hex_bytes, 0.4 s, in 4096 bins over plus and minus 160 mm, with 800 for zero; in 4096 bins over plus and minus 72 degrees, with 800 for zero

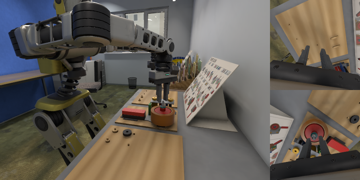R 112 210 544, 0 100 0, -88 0 -47, 24. L 131 202 875, 0 100 1, 64 0 -76, 33. Base. Camera 323, -1 30 95, 100 2 0

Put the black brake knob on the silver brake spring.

829AE57D580580273C929800800800800800800B2A800800800
